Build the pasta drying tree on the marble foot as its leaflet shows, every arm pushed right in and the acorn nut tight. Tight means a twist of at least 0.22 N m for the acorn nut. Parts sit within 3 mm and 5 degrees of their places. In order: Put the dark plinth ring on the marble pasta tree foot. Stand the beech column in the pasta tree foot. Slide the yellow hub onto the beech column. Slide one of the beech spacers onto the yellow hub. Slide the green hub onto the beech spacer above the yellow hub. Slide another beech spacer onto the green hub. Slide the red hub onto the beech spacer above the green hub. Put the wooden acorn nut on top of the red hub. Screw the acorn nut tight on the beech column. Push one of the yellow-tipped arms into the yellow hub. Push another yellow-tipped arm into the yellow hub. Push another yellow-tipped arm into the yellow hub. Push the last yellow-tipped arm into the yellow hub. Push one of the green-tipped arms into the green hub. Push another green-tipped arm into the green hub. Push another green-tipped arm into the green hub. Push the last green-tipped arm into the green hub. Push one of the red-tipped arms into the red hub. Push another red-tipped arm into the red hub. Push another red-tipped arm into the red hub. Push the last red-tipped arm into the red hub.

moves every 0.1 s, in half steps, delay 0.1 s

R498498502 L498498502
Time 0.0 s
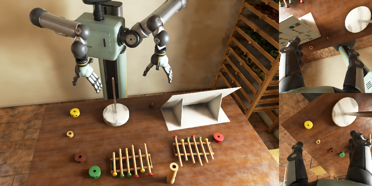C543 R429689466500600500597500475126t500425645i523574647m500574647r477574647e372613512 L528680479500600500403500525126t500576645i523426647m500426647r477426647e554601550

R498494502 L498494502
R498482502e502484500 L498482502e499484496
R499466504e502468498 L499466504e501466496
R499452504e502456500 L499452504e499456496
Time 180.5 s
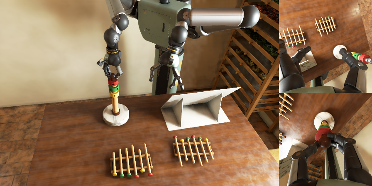C543 R467676474497600501436497577024t500478644i523512646m500519646r477582644e458587548 L529659441471587460406481527081t500551645i523398629m500452646r477397629e622592479

R501498496500604500500r500499500e506526478
R501498496500600500500e511518484
R499498496500590500500r500498501e512508489
R498498498500578500500r500497501
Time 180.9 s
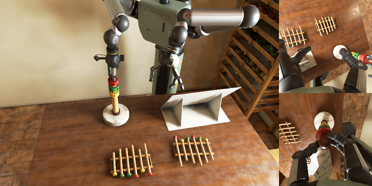C543 R467676472499600503505497600024t500478644i523512646m500519646r477580644e459591545 L529659441471587460406481527081t500551645i523398629m500452646r477397629e622592479

R498498498500562500500e509504492
R498498498500550500500
R498498500498538502500
R498498500498528500500
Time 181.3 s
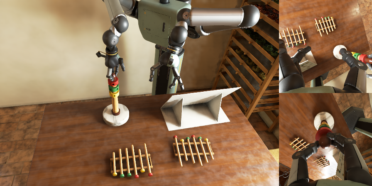C543 R467676472500600504543497590024t500478644i523512646m500519646r477578645e459592544 L529659441471587460406481527081t500551645i523398629m500452646r477397629e622592479

R496498501500518500500
R496496503500512500500e510498498
hold
hold
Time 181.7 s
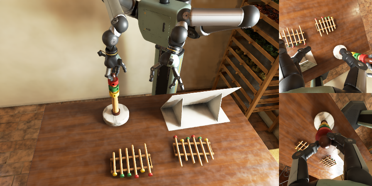C543 R467676471500600504552496585024t500478644i523512646m500519646r477578645e459592545 L529659441471587460406481527081t500551645i523398629m500452646r477397629e622592479

hold
R496498501500530500500e504504497
R496498499500562500500
R494496499500582500500i500482492m500478491e501506496
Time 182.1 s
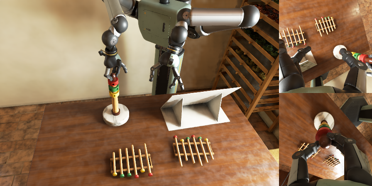C543 R467676471501600504570496572024t500478644i523512646m500519646r477578645e459592544 L529659441471587460406481527081t500551645i523398629m500452646r477397629e622592479

R492496500500594500500e500502500
R492498500500598502500e496508499
R492496502498598502500e492506500
R492496502498588500500e490504502
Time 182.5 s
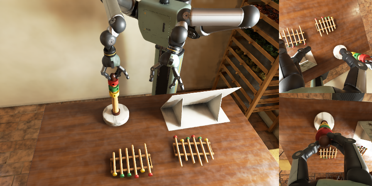C543 R466676470503600503600497508024t500478644i523512646m500519646r477578645e457593545 L529659441471587460406481527081t500551645i523398629m500452646r477397629e622592479

R493496504500572500500e494502501
R494496503500560500500e496502499
R494498503500548500500e498500500
R495496505500536500500
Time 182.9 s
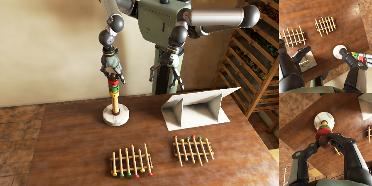C543 R465676471504600501593496463024t500478644i523512646m500519646r477578645e455593546 L529659441471587460406481527081t500551645i523398629m500452646r477397629e622592479

R497496505500528500500e502500500
R496496503500520500500
R497496505498512500500
hold
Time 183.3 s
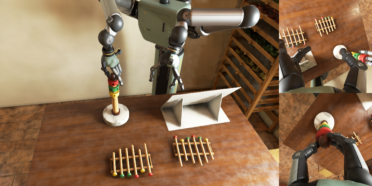C543 R465676471504600500586496449024t500478644i523512646m500519646r477578645e454593546 L529659441471587460406481527081t500551645i523398629m500452646r477397629e622592479

R498496502500502500500
hold
hold
R497496505500534500500e500504498
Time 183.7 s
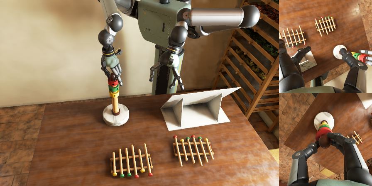C543 R465676471504600500585496448024t500478644i523512646m500519646r477578645e454593546 L529659441471587460406481527081t500551645i523398629m500452646r477397629e622592479

R495496507500570500500e494502501
R495496507500582500500e495498505
R495496507500580500500
R495496507500568500500t500521491i500485493m500480491e494504501
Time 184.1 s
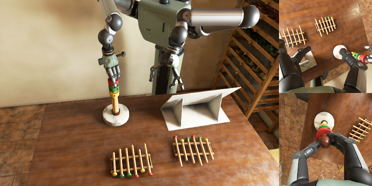C543 R464676471504600498545497411024t500478644i523512646m500519646r477578645e451593548 L529659441471587460406481527081t500551645i523398629m500452646r477397629e622592479

R497496507500556500500t500524489i500483492m500478490e500494502
R497496507500544500500
R499496504500534500500
R499496504500522500500
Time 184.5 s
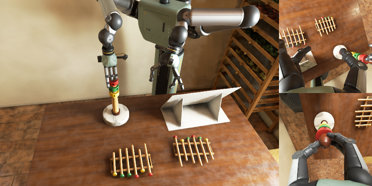C543 R464676472503600497513497401024t500478644i523512646m500519646r477578645e450593549 L529659441471587460406481527081t500551645i523398629m500452646r477397629e622592479

R499496504500514500500
R499496504500508500500
hold
hold
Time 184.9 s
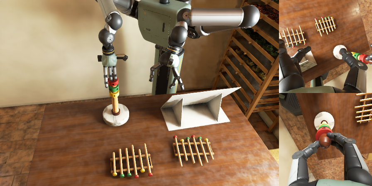C543 R464676472503600497507497400024t500478644i523512646m500519646r477578645e450593549 L529659441471587460406481527081t500551645i523398629m500452646r477397629e622592479

R499496504500516500500e508494498
R499496504500530500500
R499496506500530500500e506498499
R499496504500526500500
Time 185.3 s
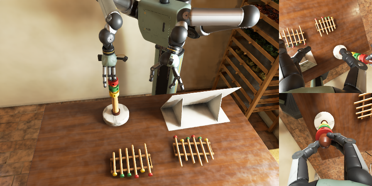C543 R464676472502600497492497400024t500478644i523512646m500519646r477578645e450592549 L529659441471587460406481527081t500551645i523398629m500452646r477397629e622592479

R499496504500522500500
R499496504500516500500
R499496504500512500500
R499496504500508500500
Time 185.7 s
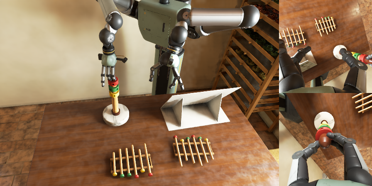C543 R464676473501600497481497402023t500478644i523512646m500519646r477578645e450592549 L529659441471587460406481527081t500551645i523398629m500452646r477397629e622592479

hold
hold
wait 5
R499496504500510500500
R499496504500516500500
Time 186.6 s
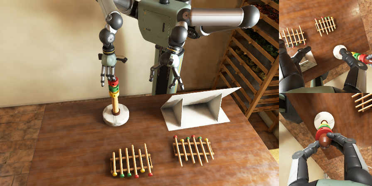C543 R464676473501600497478497402023t500478644i523512646m500519646r477578645e449593549 L529659441471587460406481527081t500551645i523398629m500452646r477397629e622592479

R499496504500516500500
R499496504500512500500
hold
hold
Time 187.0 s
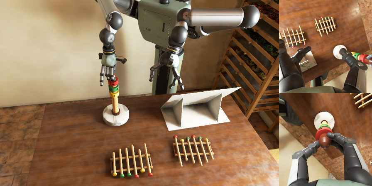C543 R464676473501600497471497404023t500478644i523512646m500519646r477578645e449593549 L529659441471587460406481527081t500551645i523398629m500452646r477397629e622592479

Rt500518492i500488495m500483493 L514500487505490503500t500498500m500502500
R499492504t500506498i500496499m500494498 L530504466512476508500t500494500m500506500
R495476507t500499500i500501500m500501500e511480506 L547512448517462513500t500491500m500509500
R490456510e516464517 L557518438522452516500t500489500m500511500
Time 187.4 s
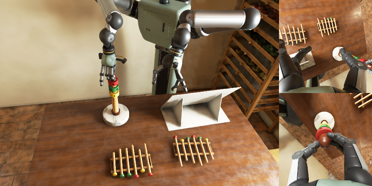C543 R463675473501600497471497404026t500476644i523514647m500520646r477578645e450592549 L534661434473588462404475510073t500547645i523398629m500456646r477397629e625596478

R480444520i500499499e507464523 L560520441522446518500m500512500
R470450534498500500500t500499500i500499499m500501500e489472529 L559524446524440518500t500493500m500512500
R452462548494500503500t500497500i500504500m500504500r500505498e464476546 L554530453523438516500t500492500m500512500
R438470557491500506500t500492500i500512500m500508500r500513493e448476565 L551536459523438514500t500490500m500512500
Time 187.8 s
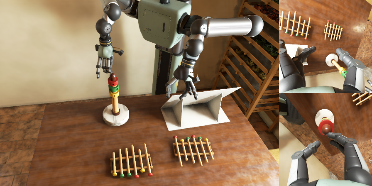C543 R457664479500600494470494405027t500476644i523515646m500521646r477578645e446584558 L547667421476592467414465464050t500538645i523398629m500470646r477397629e630603477

R428480569487500509500t500488501i500516501m500511501r500514492e436480580 L551540468521438514500t500488500m500512500
R425488576484500513500t500490501i500514501r500514492e432486591 L552540474521438514500t500489500m500506500
R426492580483500516500t500494500i500509500r500512491e436494598 L551542478521438512500t500488500m500505500
R426494582483502516500t500499500r500510492e441500603 L549542478520438510500t500498500m500505499
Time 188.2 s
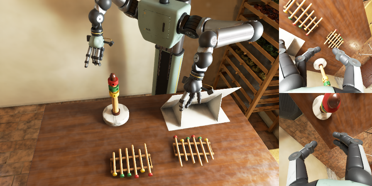C543 R441661494491598483471481406048t500466645i523530647m500531647r477595635e431580579 L559676414480594473445467424028t500526645i523398629m500480646r477397629e632609476

R425496584481502516500r500507494e444508609 L547546481518436511500t500490497i500504503m500519494r500503503
R426494582481500516500e452514609 L542546486518438509500t500499500i500499500m500502500r500501500
R426494582483500516500e458520610 L543550490518436509500t500496500
R428494581483500516500r500501499e464528609 L543548490516436507500t500497500i500499499m500501500
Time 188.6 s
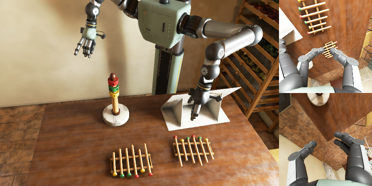C543 R424660511479593469474464410048t500466645i523532646m500531647r477602630e420583604 L568687410485597479489478403016t500521644i523398629m500487645r477400632e633613475

R434494578484500513500e467540602 L543550492516436507500t500488496i500505505m500517493r500501500
R442494570488500511500e471550589 L542552494515434505500t500500501i500499500m500497501r500496496
R454496554491502508500 L542554496515434505500t500501502i500499499e496526491
R465498539495502505500 L542554496515434503500t500504502
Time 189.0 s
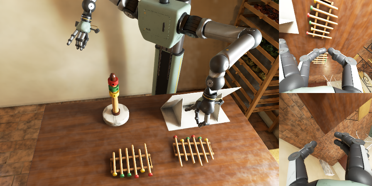C543 R412659525472587460477454414048t500466645i523532646m500531647r477602629e414593624 L578699409489598485538490408010t500517644i523398630m500489645r477403634e633618474

R481498520 L544558497515434503500i500499499
L543560502513434502500t500501500i500496496
L544562504513434502500i500496496
R503498504 L539558502510438500500
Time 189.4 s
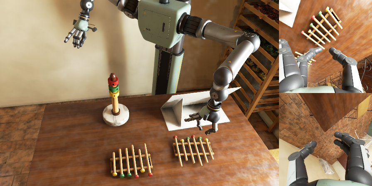C543 R409659527471587460477453415048t500466645i523532646m500531647r477602629e414595628 L587713408494599491577499437018t500519645i523400631m500483646r477402633e633624473

L525534503506462499500i500496497
L509510504
Li500497497
Li500499499
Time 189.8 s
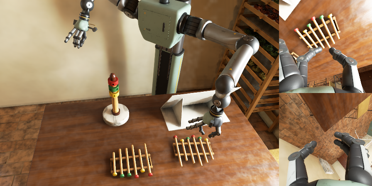C543 R409659527471587460477453415048t500466645i523532646m500531647r477602629e414595628 L590717409496600493587500451018t500519645i523397629m500483646r477402633e633625472

L501498504500498500500
L511514504502490500500
L521532504504478499500
L530546506506464499500
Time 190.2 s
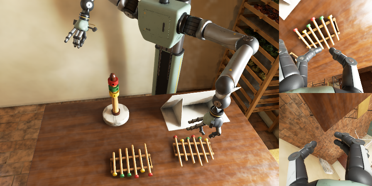C543 R409659527471587460477453415048t500466645i523532646m500531647r477602629e414595628 L593721409497600495591501458018t500519645i523397629m500483646r477402633e633626472

L536554507506452499500e497532494
L536556509506450499500e495534495
L536552509506454497500
L530542506504464497500
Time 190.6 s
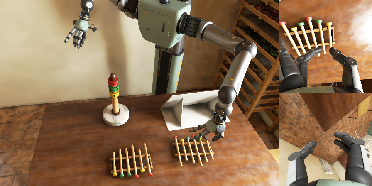C543 R409659527471587460477453415048t500466645i523532646m500531647r477602629e414595628 L600733410499600499600501492018t500519645i523397629m500483646r477402633e632632471

L522532506502476498500
L509516504502488500500
L503502504500496500500
hold
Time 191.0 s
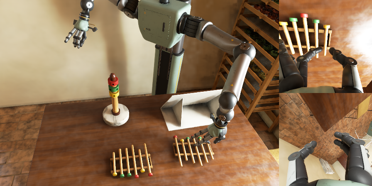C543 R409659527471587460477453415048t500466645i523532646m500531647r477602629e414595628 L603738411500600500600500504018t500519645i523397629m500483646r477402633e632634471

hold
L500498502
hold
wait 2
L499514506
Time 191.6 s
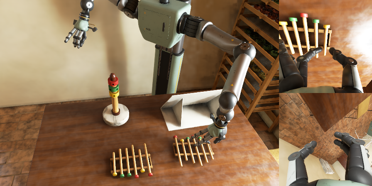C543 R409659527471587460477453415048t500466645i523532646m500531647r477602629e414595628 L603738411500600500600500504018t500519645i523397629m500483646r477402633e632634471

L499532506500498500500
L501540506
L501536504e490522492
L499534504
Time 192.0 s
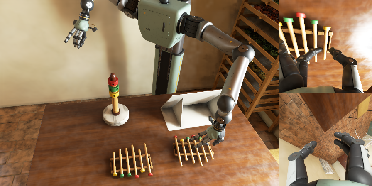C543 R409659527471587460477453415048t500466645i523532646m500531647r477602629e414595628 L603746411500600500600500505018t500519645i523397629m500483646r477402633e630637470

L501530504
L499526504
L499524504
L501514504
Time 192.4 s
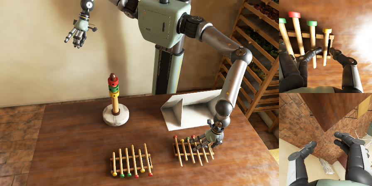C543 R409659527471587460477453415048t500466645i523532646m500531647r477602629e414595628 L603753412500600500600500505018t500519645i523397629m500483646r477402633e629640469

L500502502
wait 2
Lt500497500m500503500
Lt500495500m500505500
hold
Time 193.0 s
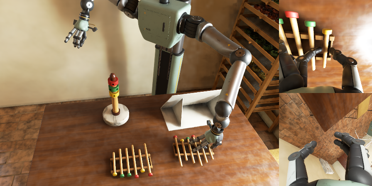C543 R409659527471587460477453415048t500466645i523532646m500531647r477602629e414595628 L603753412500600500600500505016t500518645i523397629m500484647r477402633e629640469

Lt500495500m500505500
Lt500495500m500505500
Lt500499500i500501501m500502500
Lt500496498i500503502m500508496r500496497
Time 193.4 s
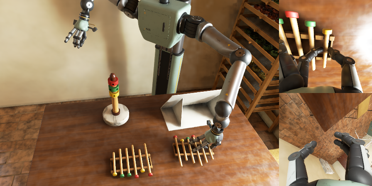C543 R409659527471587460477453415048t500466645i523532646m500531647r477602629e414595628 L603753412500600500600500505009t500514645i523397629m500487647r477402633e629640469

Lt500493496i500506505m500514493r500499500
Lt500490495i500506505m500516492r500504503
Li500506505r500507506
Lt500490496i500506505r500507505
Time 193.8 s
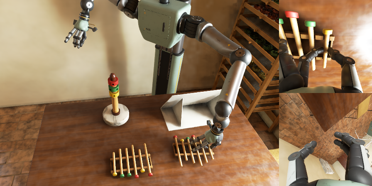C543 R409659527471587460477453415048t500466645i523532646m500531647r477602629e414595628 L603753412500600500600500505006t500513644i523402633m500489646r477404635e629640469

Li500507505r500504503
Li500507504r500503502
Li500507504r500504503
L500488502i500507504r500502501
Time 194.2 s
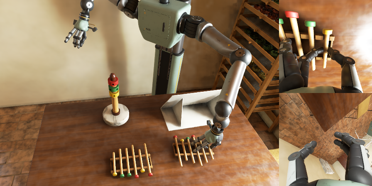C543 R409659527471587460477453415048t500466645i523532646m500531647r477602629e414595628 L603753412500600500600500505006t500513644i523411639m500489646r477410639e629640469

L500474502i500507504
L500460502i500507504
L500454502i500507503
L500456502
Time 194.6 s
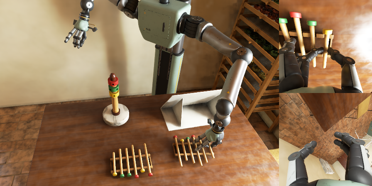C543 R409659527471587460477453415048t500466645i523532646m500531647r477602629e414595628 L603747412500600500600500505006t500513644i523418643m500489646r477415643e631638471

L498460502
L498470500
hold
hold
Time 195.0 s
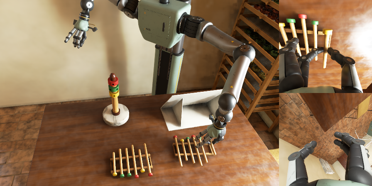C543 R409659527471587460477453415048t500466645i523532646m500531647r477602629e414595628 L603740411500600500600500505006t500513644i523422645m500489646r477416643e632636471

hold
hold
L475492499500506500500
L449486492500516500500
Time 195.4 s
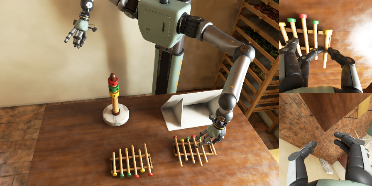C543 R409659527471587460477453415048t500466645i523532646m500531647r477602629e414595628 L602740411500600500600500503006t500513644i523422645m500489646r477416643e631636471

L422478485500530500500
L403476484500540500500e434482464
L391472485500548500500
L390470489500554500500
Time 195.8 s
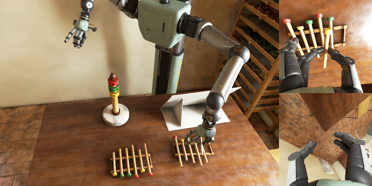C543 R409659527471587460477453415048t500466645i523532646m500531647r477602629e414595628 L582736407500600501597500475006t500513644i523422645m500489646r477416643e618633464

L387470496500560500500
L388472502500562500500
L387470508498564500500
L389470518500566500500
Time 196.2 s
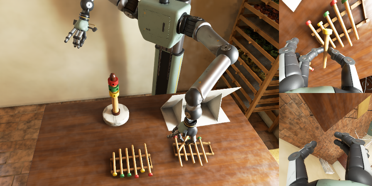C543 R409659527471587460477453415048t500466645i523532646m500531647r477602629e414595628 L558730407501600500576500435006t500513644i523422645m500489646r477416643e602630459

L392468529500566500500e427472492
L397468537500562502500e430472495
L401468546500560502500e435474499
L405470555500556500500
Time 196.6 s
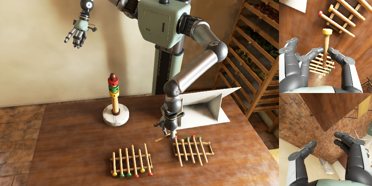C543 R409659527471587460477453415048t500466645i523532646m500531647r477602629e414595628 L535723414500600500537500407006t500513644i523422645m500489646r477416643e588624458

L411470564500550500500
L417468573500544500500
L424468582500528502500
L430466589500514502500
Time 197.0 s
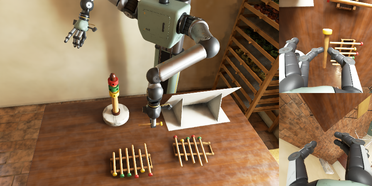C543 R409659527471587460477453415048t500466645i523532646m500531647r477602629e414595628 L516717430500600500506500400006t500513644i523422645m500489646r477416643e579619459

L439468594e463480507
L448472598e467478509
L453472601e463476511
L455472605e460470514
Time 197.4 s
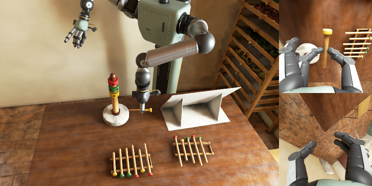C543 R409660527471587460477453415048t500466645i523532646m500531647r477602629e414595628 L504711451500600500504500400006t500513644i523422645m500489646r477416643e573614461

L463474601e462474514
L469478594e464482513
L480484573
L488488553
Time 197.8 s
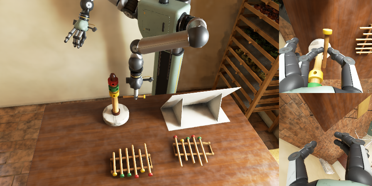C543 R409660528471587460477453415048t500466645i523532646m500531647r477602629e414595628 L496706470500600500504500400006t500513644i523422645m500489646r477416643e566609464

L495492527
hold
hold
hold
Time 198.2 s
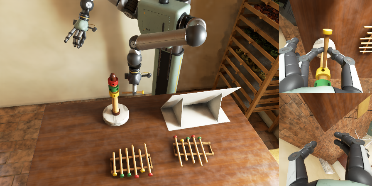C543 R409659527471587460477453415048t500466645i523532646m500531647r477602629e414595628 L496705473500600500504500400006t500513644i523422645m500489646r477416643e565609464

hold
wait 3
L506500499
hold
hold
